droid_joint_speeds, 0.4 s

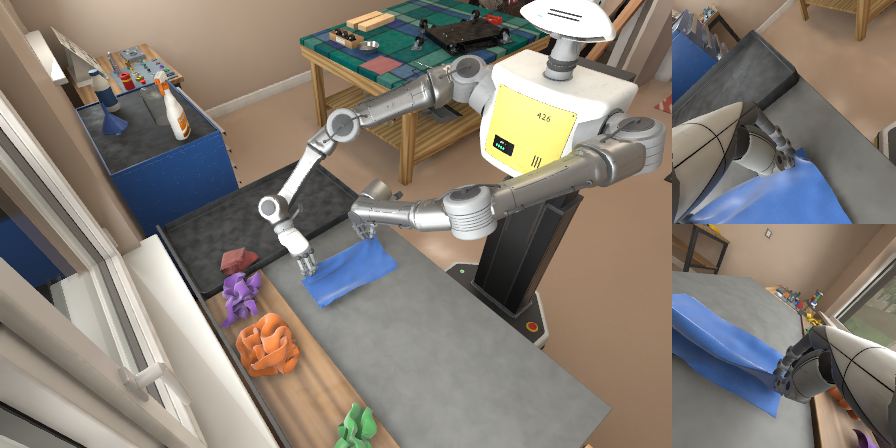R joints 66 44 -117 41 9 65 54, 694 -268 63, 1 27 -96, 3 96 27, 0, tips 18 45 133, 25 58 135, 6 58 134, -11 54 131. L joints 84 -3 -100 60 -80 41 163, 450 -263 64, 1 25 -97, 3 97 25, 0, tips 17 -41 135, 24 -54 136, 6 -53 136, -11 -52 131. Torso joints 790. Base. Camera 1027 448 1061, -37 -59 -72, -81 59 -7

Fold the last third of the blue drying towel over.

[-0.20, -0.26, -0.05, -0.59, 0.18, 0.35, -0.07, 1.00, 0.000, 0.000, 0.000, 0.000, 0.000, 0.000, 0.000, 0.000, 0.000, 0.000, 0.000, 0.000, -0.17, -0.16, 0.11, -0.28, -0.14, 0.19, -0.11, 1.00, 0.000, 0.000, 0.000, 0.000, 0.000, 0.000, 0.000, 0.000, 0.000, 0.000, 0.000, 0.000, -0.001, 0.000, 0.000, 0.000]
